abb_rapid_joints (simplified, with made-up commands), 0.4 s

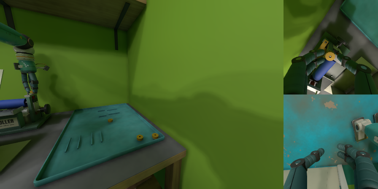R joints -1 34 -76 53 -31 -19 37, -83 -336 347, 0 0 -100, 34 94 0, 33, tips 0 -26 146, 12 24 147, -12 24 147. L joints 123 130 -123 46 -74 88 -134, 102 823 975, 0 0 -100, 31 -95 0, 32, tips 0 25 145, 12 -24 146, -12 -24 146. Torso joints 449. Base. Head 46 11. Camera 170 67 1046, 68 70 -19, 72 -70 0
T_ROB_R: MoveAbsJ [-1.2,34.0,-75.7,53.0,-30.7,-18.6,37.1], v10, fine, tool0;
T_ROB_R: g_MoveTo 32.7;
T_ROB_R: Set_thumb [0.0,-25.5,145.6];
T_ROB_R: Set_index [11.5,24.3,146.6];
T_ROB_R: Set_middle [-11.5,24.3,146.6];
T_ROB_L: MoveAbsJ [122.6,130.1,-122.8,46.1,-74.5,87.8,-134.3], v10, fine, tool0;
T_ROB_L: g_MoveTo 32.0;
T_ROB_L: Set_thumb [0.0,25.5,145.3];
T_ROB_L: Set_index [11.5,-23.8,146.3];
T_ROB_L: Set_middle [-11.5,-23.5,146.0];
Set_torso [448.7];
Set_base [0.0,0.0,0.0];
Set_head [45.9,11.0];

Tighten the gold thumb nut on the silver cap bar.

T_ROB_R: MoveAbsJ [-1.2,33.8,-75.7,52.7,-30.8,-18.4,37.1], v10, fine, tool0;
T_ROB_R: g_MoveTo 33.2;
T_ROB_R: Set_thumb [0.0,-25.8,145.7];
T_ROB_R: Set_index [11.5,24.5,147.1];
T_ROB_R: Set_middle [-11.5,24.5,147.1];
T_ROB_L: MoveAbsJ [121.7,129.6,-123.1,46.0,-73.4,87.2,-80.9], v10, fine, tool0;
T_ROB_L: g_MoveTo 32.5;
T_ROB_L: Set_thumb [0.0,25.4,145.3];
T_ROB_L: Set_index [11.5,-24.1,146.4];
T_ROB_L: Set_middle [-11.5,-23.3,146.1];
Set_base [-0.1,0.0,0.0];
Set_head [45.9,10.9];
